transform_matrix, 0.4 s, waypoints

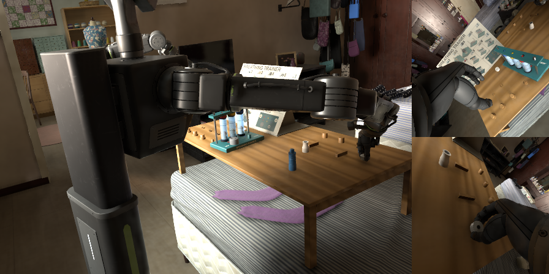R 613 -377 245, 0 1 -100, 81 59 0, 21, tips 12 20 104, 21 53 106, 6 55 106, -8 34 52, -17 33 47. L 479 304 482, 1 0 -100, -91 42 -1, 44, tips 12 -11 105, 20 -67 105, 5 -67 105, -8 -34 55, -18 -33 50. Base. Camera -429 -802 698, 63 71 -31, 72 -68 -10
right matrix: -0.585 0.811 -0.003 0.613 0.811 0.585 0.009 -0.377 0.009 0.003 -1.000 0.245; gripper: 0.021; thumb: 0.012 0.020 0.104; index: 0.021 0.053 0.106; middle: 0.006 0.055 0.106; ring: -0.008 0.034 0.052; little: -0.017 0.033 0.047
left matrix: -0.418 -0.909 0.006 0.479 -0.909 0.418 -0.001 0.304 -0.001 -0.006 -1.000 0.482; gripper: 0.044; thumb: 0.012 -0.011 0.105; index: 0.020 -0.067 0.105; middle: 0.005 -0.067 0.105; ring: -0.008 -0.034 0.055; little: -0.018 -0.033 0.050
base: 0.000 0.000 0.000

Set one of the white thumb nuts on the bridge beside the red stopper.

right matrix: -0.578 0.816 -0.003 0.592 0.816 0.578 0.009 -0.307 0.009 0.003 -1.000 0.290; gripper: 0.006; thumb: 0.014 0.034 0.101; index: 0.019 0.045 0.104; middle: 0.005 0.048 0.103; ring: -0.008 0.034 0.049; little: -0.017 0.033 0.044
left matrix: -0.418 -0.909 0.007 0.479 -0.909 0.418 -0.002 0.304 -0.001 -0.007 -1.000 0.482; thumb: 0.013 -0.011 0.105; index: 0.020 -0.066 0.105; little: -0.018 -0.032 0.050
